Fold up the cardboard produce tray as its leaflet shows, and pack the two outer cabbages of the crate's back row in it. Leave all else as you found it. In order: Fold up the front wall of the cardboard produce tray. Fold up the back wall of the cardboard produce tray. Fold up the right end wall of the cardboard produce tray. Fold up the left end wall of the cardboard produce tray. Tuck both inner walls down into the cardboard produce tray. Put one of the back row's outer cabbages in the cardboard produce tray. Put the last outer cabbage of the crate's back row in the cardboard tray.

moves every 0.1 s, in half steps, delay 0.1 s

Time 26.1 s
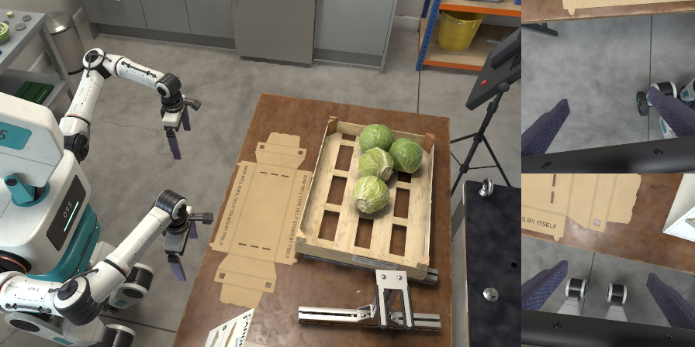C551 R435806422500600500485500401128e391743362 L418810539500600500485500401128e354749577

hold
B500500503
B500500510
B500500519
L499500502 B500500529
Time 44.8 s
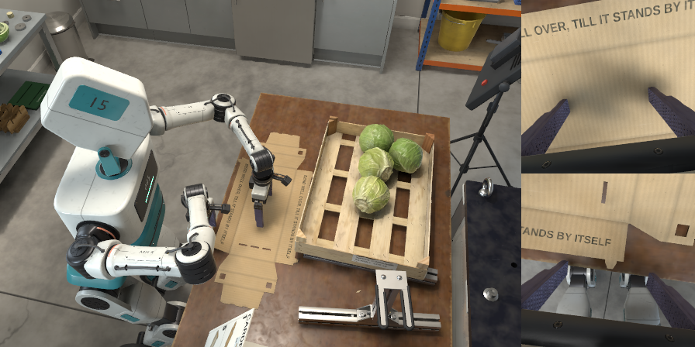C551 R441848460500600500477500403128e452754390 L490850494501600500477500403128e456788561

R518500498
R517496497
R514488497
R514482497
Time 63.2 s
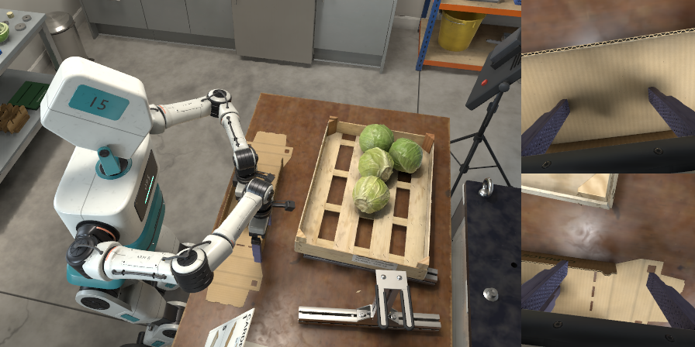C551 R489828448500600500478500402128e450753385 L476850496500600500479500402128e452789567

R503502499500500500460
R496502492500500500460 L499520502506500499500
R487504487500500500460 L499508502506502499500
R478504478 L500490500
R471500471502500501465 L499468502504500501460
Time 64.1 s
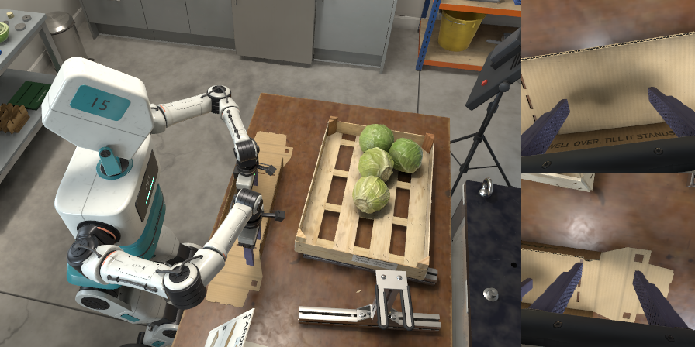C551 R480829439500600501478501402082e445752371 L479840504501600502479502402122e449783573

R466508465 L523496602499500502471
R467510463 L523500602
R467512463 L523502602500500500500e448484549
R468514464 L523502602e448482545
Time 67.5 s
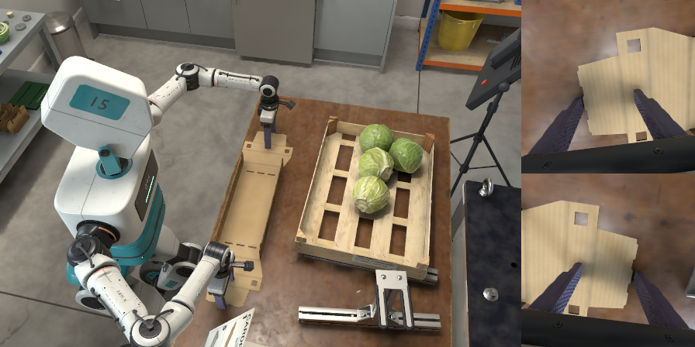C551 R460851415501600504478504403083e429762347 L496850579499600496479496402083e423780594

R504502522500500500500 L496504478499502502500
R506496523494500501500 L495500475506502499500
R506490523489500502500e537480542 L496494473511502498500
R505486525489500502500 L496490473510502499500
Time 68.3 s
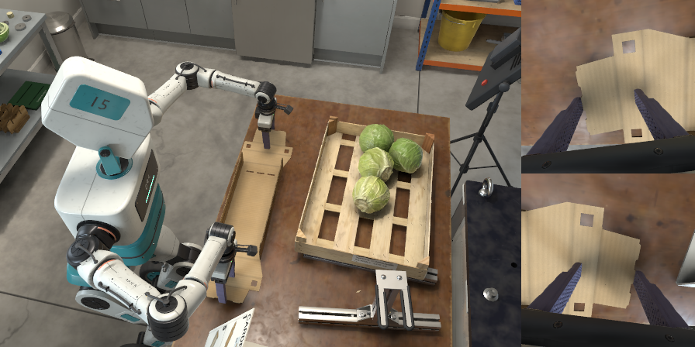C551 R460846417497599488478487403084e438757358 L495845577503599512480512403084e423779595

R505484518511500498500 L497490479491502503500
R497502486516500498500 L504504508485502504500
R493518464517500497500 L511520531482502505500
R491532463515500496500 L508532534485500504500e496496502
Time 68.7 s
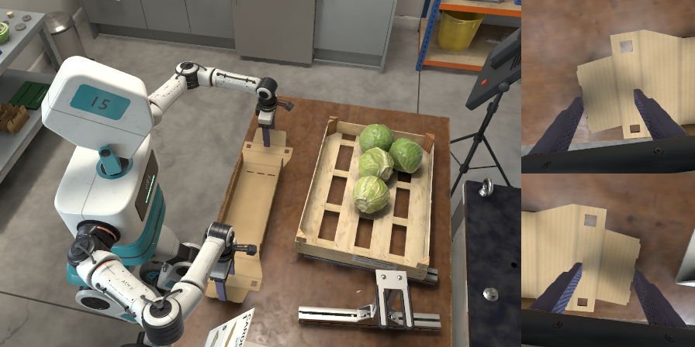C551 R460844416498600494478493403082e436756355 L496844578501600506478506403082e423778594

R494532477511500498500 L505532525490500501500e499496502
R497518491 L503518514496500499500e497506501
Le497502501
hold
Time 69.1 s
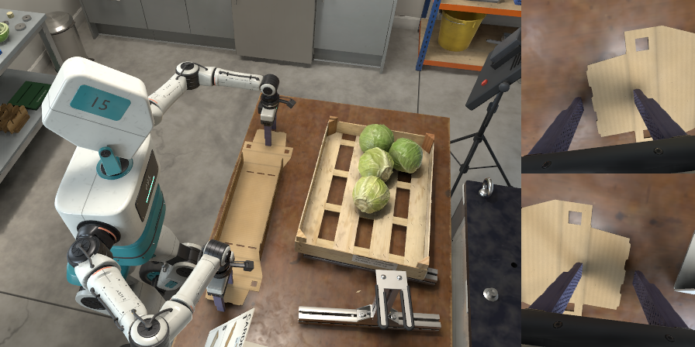C551 R459849412500600500478500402082e428761347 L497849582500600500478500402082e423779595

hold
R503506509504500498500 L497506486497500501500
R506512521507500497500 L493512474493500503500
R504510522506500499500 L494510472494500501500
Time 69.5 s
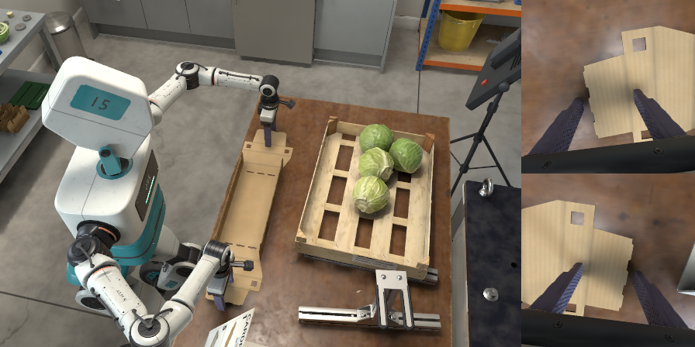C551 R459850414500600502478502402082e428761347 L496850580499600498478498402082e423779595

R507502519 L496502478
R504488515497500501500 L495488482503500499500
R504476519494500501500 L496476481506500499500
R505470525e519476525 L495470475
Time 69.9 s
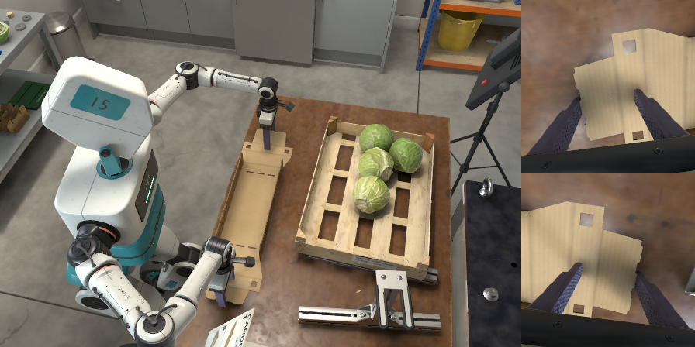C551 R460849416500600500478500402083e431762349 L495848577500600500479500402083e422779595

R507470529 L494470469
R508472532 L493474467
R508476532 L493478467
R508484532 L495484468
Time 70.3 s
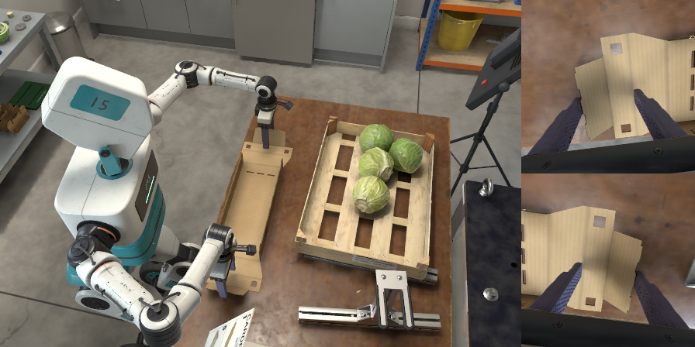C551 R461842421499600499478499402083e434757354 L494841572501600501479501402082e423778595

R507488529 L494488469
R507492529 L494492469
R507502529 L494502469
R506528523503500499500 L494530477496500502500
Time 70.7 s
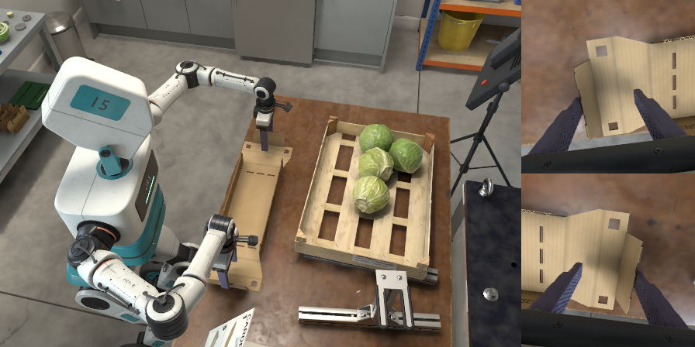C551 R463839427500600500478500402083e438756358 L493839566500600500479500402082e423777594

R504550515506500499500 L496556485493500503500
R503554509508500498500 L498558492492500502500
R501542506508500498500 L499544494492500502500
R499524504 L499524494
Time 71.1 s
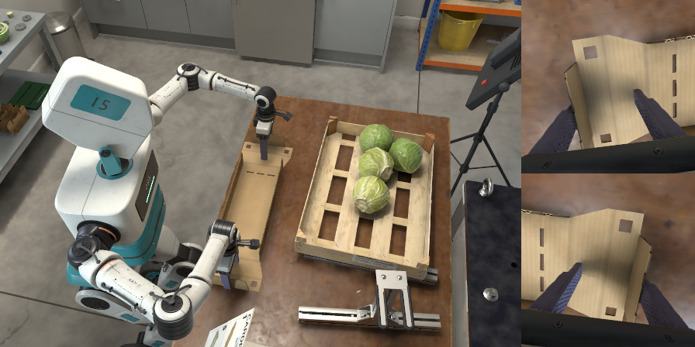C551 R463850430500600504478504403083e440762359 L492850563499600495479495402082e424780594

hold
R501504503501500498500
hold
hold
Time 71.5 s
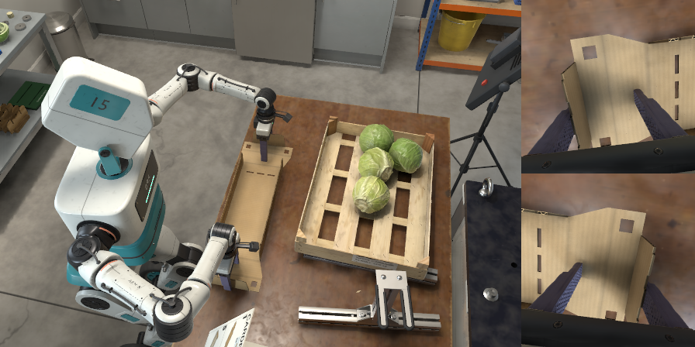C551 R463851430501600504478504403083e440762359 L492850563499600496479496402082e424780594

R503492507496500502500
R502478511492500502500
R504462515494500501500e511470524
R506452521
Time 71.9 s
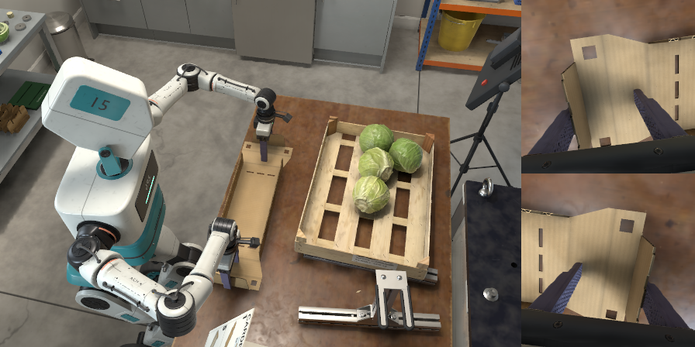C551 R463848431500600499478499402083e442761362 L492850563499600496479496402082e424780594

R508450527
R508452534
R509454540
R511460545
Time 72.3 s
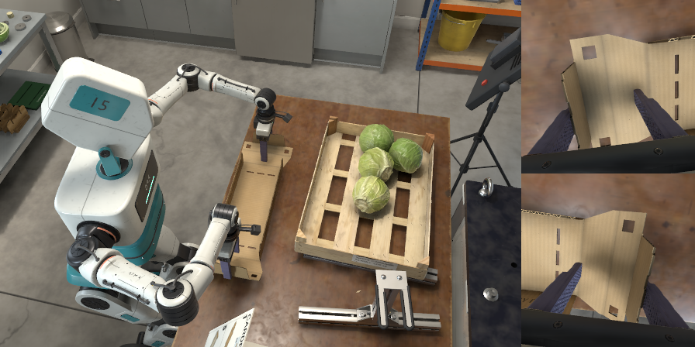C551 R464837435499600498478498403084e443755366 L492850563499600496479496402083e424781594

R513466552
R514474555
R512480551
R513484549
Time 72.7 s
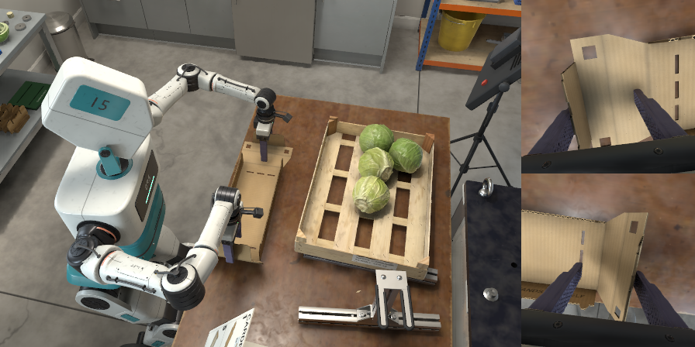C551 R467830446499600499478499402083e447751375 L492850563499600496479496402082e424781594

R511486548
R511492545
R511494538
R509496533e507494529
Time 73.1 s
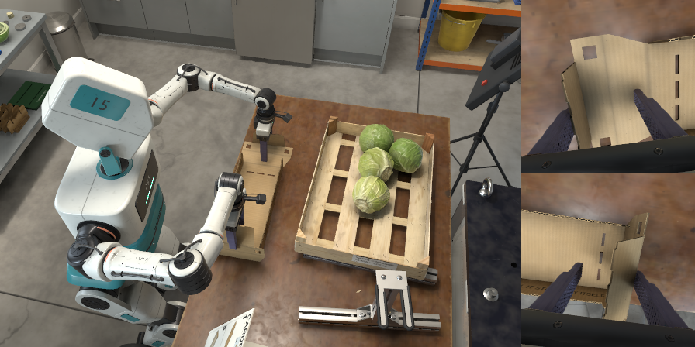C551 R469827455499600499478499402082e449750382 L492850563499600496479496402082e424781594

R507502529e505492525
R507508526e506500523
R507514526
R507518526
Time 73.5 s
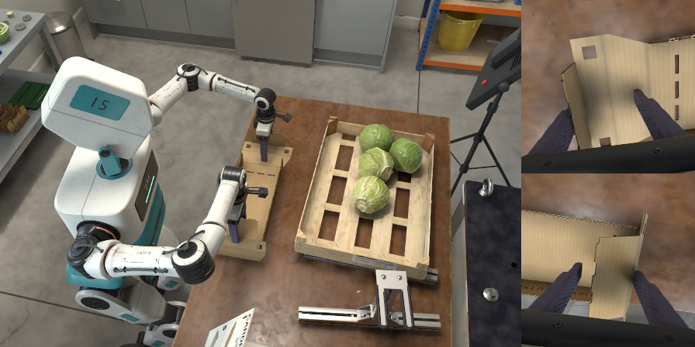C551 R470828461499600499478499402083e451750390 L492850563499600496479496402083e424780594

R506522521
R503524517
R502526511
R502524508
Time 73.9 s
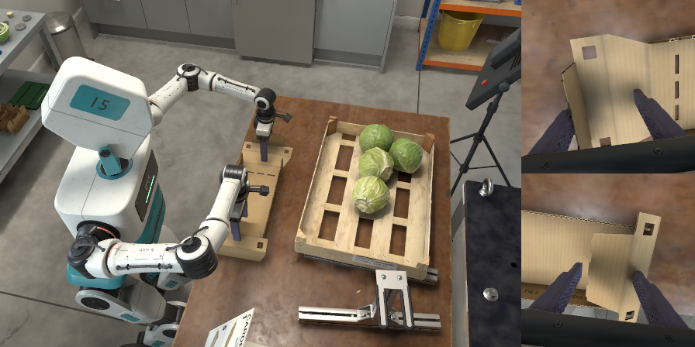C551 R471832464500600499478499402083e452752393 L492850563499600496479496402082e424780594

R502522508
R501520506
R501522506
R501522506
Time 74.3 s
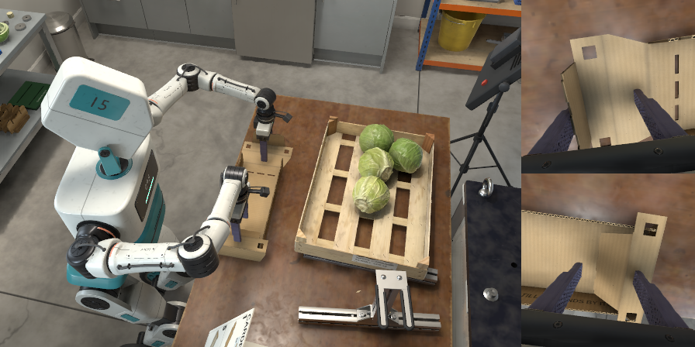C551 R471835465500600498478498402083e453753394 L492850563499600496479496402083e424780594

hold
hold
hold
L497494491503502499500
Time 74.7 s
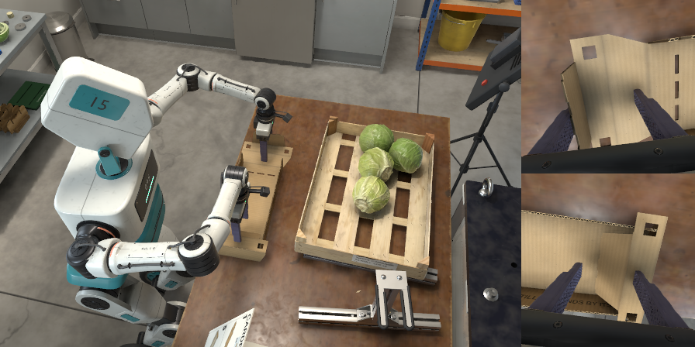C551 R471835465499600497478497403083e453754396 L492850563499600496479496402083e424780594

L496480485508500498500
L496464481
L495454475
L495452468496502502500
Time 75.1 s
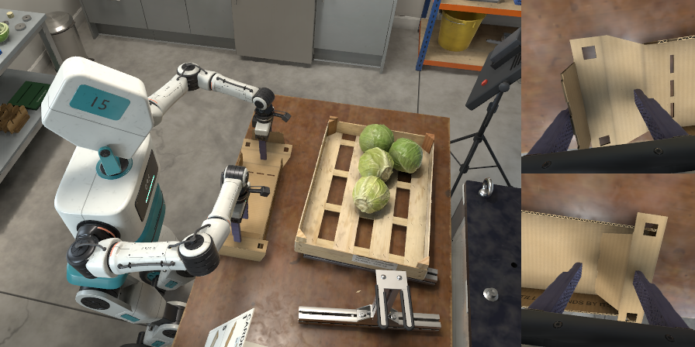C551 R471835465499600497478497403083e453754396 L492845562500600502480502402083e424780594

L494454462
L493460457
L492466451e514490493
L491472446e514488493
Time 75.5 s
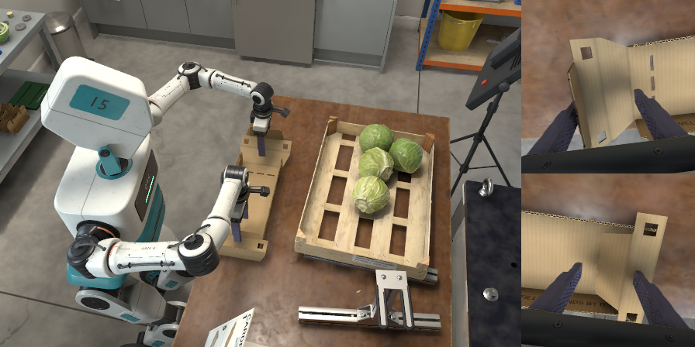C551 R471835465499600497478497403083e453754396 L490833556500600503480503402083e427777593

L488478442
L489484445
L490486450
L492488451
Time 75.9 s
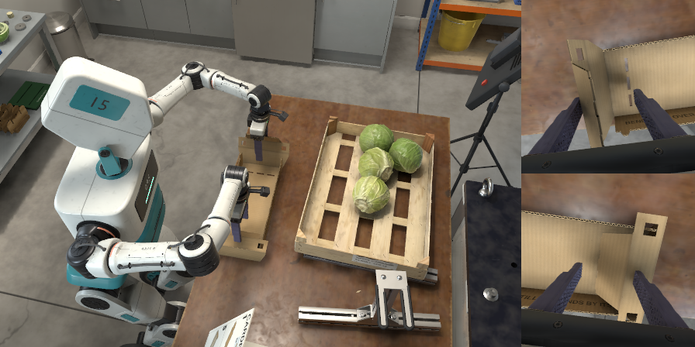C551 R471835465499600497478497403083e453754396 L488829545500600501479501402082e430776591

L491492456
L494494462
L495496468
L496502471
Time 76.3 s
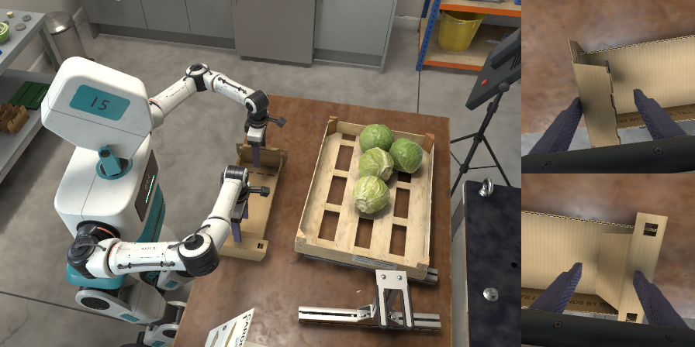C551 R471835465499600497478497403083e453754396 L486827536500600500479500402082e434776588

L496508473
L494514472
L496518473
L496522478
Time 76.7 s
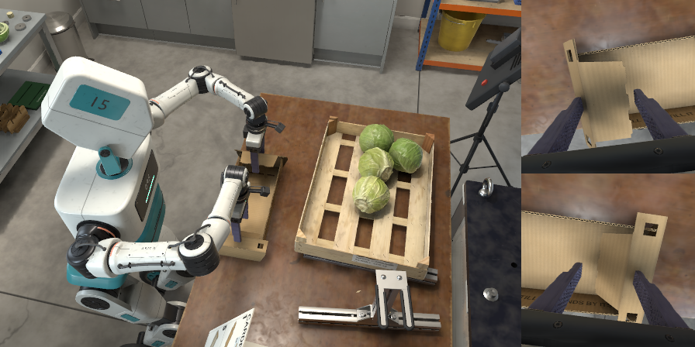C551 R471835465499600497478497403083e453754396 L485829532500600501479501402083e436777586

L498524482
L497524486
L498524489
L499522490
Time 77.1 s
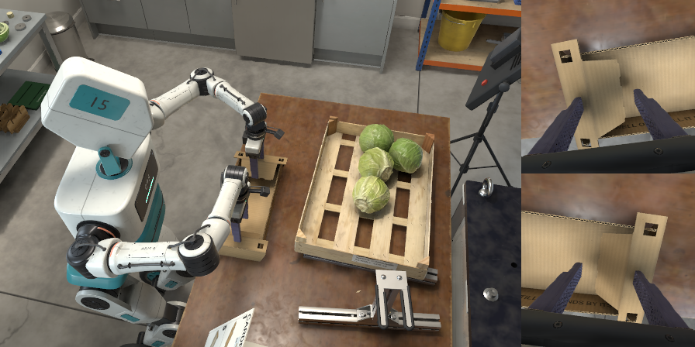C551 R471835465499600497478497403083e453754396 L485833529500600501479501402082e438779585

L498522492
L498524492
L500524493
hold
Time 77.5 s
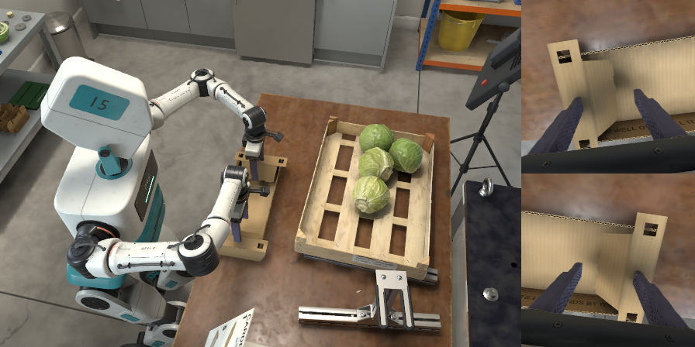C551 R471835465500600497478497403083e453754396 L485835528501600502479502402083e438779585

hold
hold
R498496496513498499500 L501498503488502504500
R497478483519498496500 L503480517479500506500
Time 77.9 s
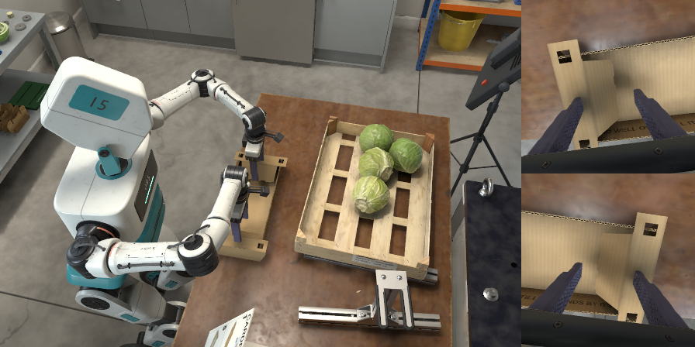C551 R471835465500600498478498402083e453754396 L485835528501600503479503402083e438780584

R491474456523500494500 L509476544475498505500
R485488440525500495490 L511490563475500505490
R489536455518500498500 L511534545481500504500
R496574481510500499500 L505572518
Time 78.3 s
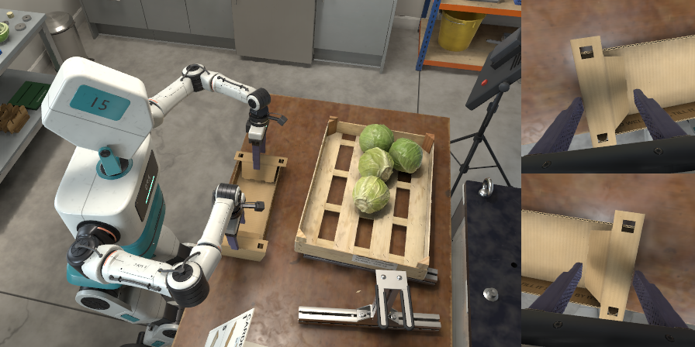C551 R469832455504599515479515403082e448754376 L487832538497599485480485403082e430778591

R499574494 L501574506497500501500
R501550498 L499552502e492502504
R498526499e504504508 L499526502e496500502
R500510500 L500508500e500500500
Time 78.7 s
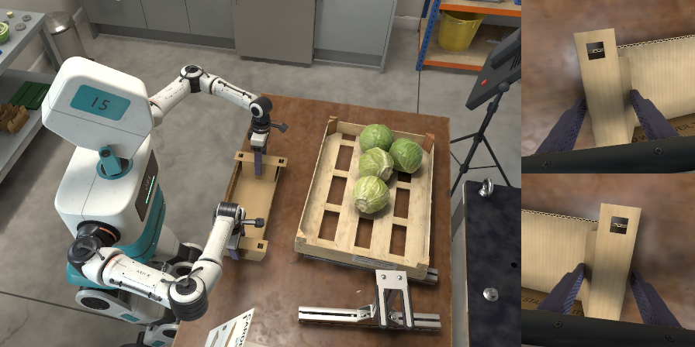C551 R469846454503598518479518404072e447762371 L487846539496598483480482404072e427781592

hold
R500502500500500500460 L500500500500500500460
R500500500500500500460 L500502500500500500460
R500502500500500500490 L500502500500500500460
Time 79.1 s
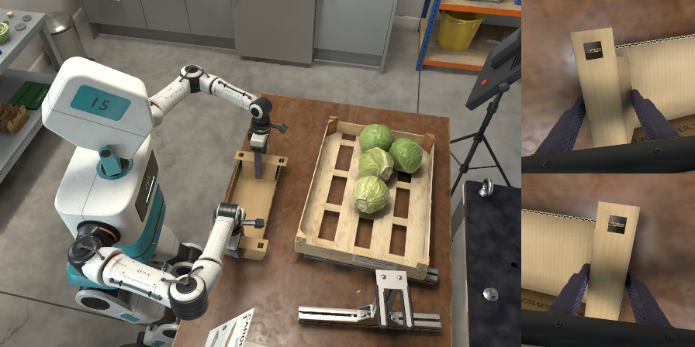C551 R469846454504598517479518404054e447762372 L487846539496598483480483404072e427781592

R500502500500500500490
R501502506500500500490 L498500489499502502490
R502502508500500500490 L498502489502502501490
L498502489502500501490
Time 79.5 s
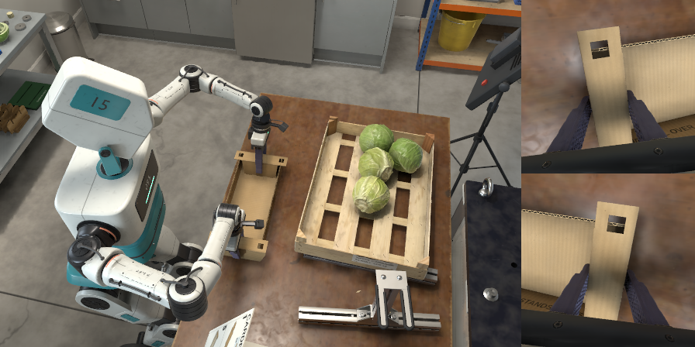C551 R468846453504598517479517404053e447762371 L487846540496598482480482404055e426781593

L498502489502500501490
R500504507 L498502489
R501510506494500501500 L498508492506502499500
R499516504491500503500 L498514492511502498500
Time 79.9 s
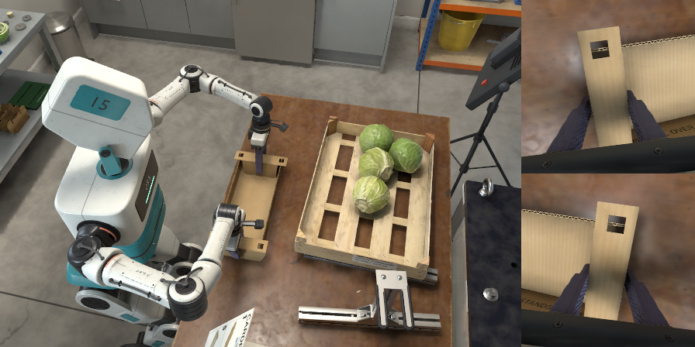C551 R468846453504599517479517404053e447762371 L487846540496598483480482404054e426781593

R501522503486500503500 L499520494514502497500
R500526500485500504500 L499524497516500498500
R498528499485500504500 L498526499516500498500
R499530497485500504500 L500528500516500498500
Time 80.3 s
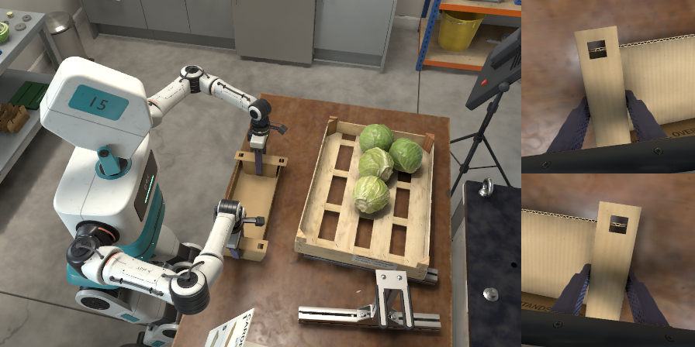C551 R469846453503599511479512403053e449761375 L487847540498599489480489403054e427781592

R498530496486500503500 L499530502513500499500
R499532494486500503500 L501530503513500499500
R497532493485500504500 L499528497503502502490
R499532497491500503490 L498526496501502503490
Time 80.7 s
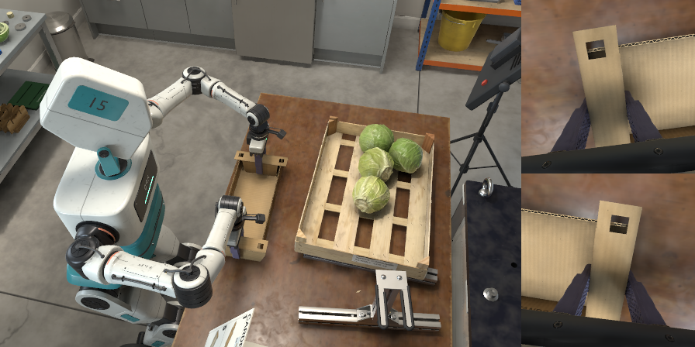C551 R468847452501600502479502402048e451760381 L487848541500600499479499402047e430782590

R498528499496500502490 L499520497502500501490
R498522499496500502490 L498516499502500501500
R499520497496500502490 L498516499504500501500
R498520496496500502500 L498516499504500501500
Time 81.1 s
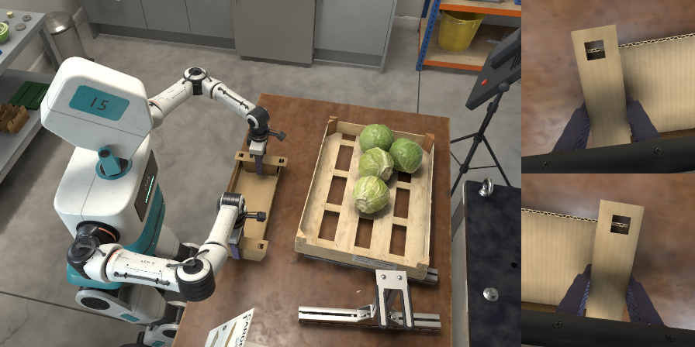C551 R468848452500600499479499402046e451760383 L487849542501600501479501402046e430782590

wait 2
R499516497 L498512499
R499512497 L499506497502500501500
R508510496499500502500 L508504496501500503500
R516508494 L516504494499500502500
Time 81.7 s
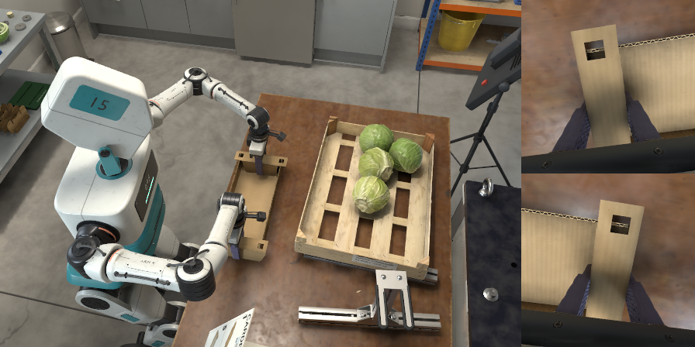C551 R468848452500600499479499402046e451760383 L487849542501600501479501402046e430782590

R527508492 L526504491
R534508492 L533504491
R534508492 L534504492
R532508492 L533504491
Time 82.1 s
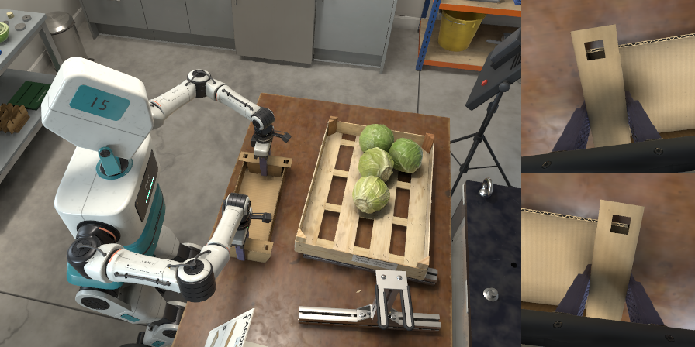C551 R473848451500600499479499402046e451761382 L492849540501600501479501402046e434783587

R526508493 L526504493
R518508495499500502514 L518504495499500502514
R508506498500500500500 L508500496
R503502499502500501500 L502498497498500503500
